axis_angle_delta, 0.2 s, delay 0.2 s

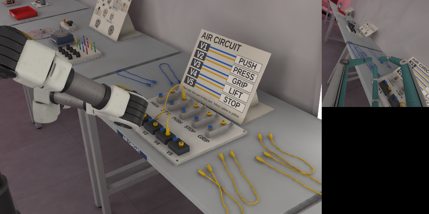R 559 16 166, 97 19 -16, 21 -97 12, 24, tips 0 -18 200, 16 9 199, -16 9 199. Base. Camera -690 -1006 902, 77 41 -48, 43 -90 -7

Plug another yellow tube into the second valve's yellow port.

position: -0.7 -3.4 0.0; rotation: 0.17 -0.06 -0.98 11.9; gripper: 2.4; thumb: 0.0 0.0 0.1; index: 0.1 0.1 0.0; middle: 0.0 0.1 0.0
base: 0.0 0.0 0.0
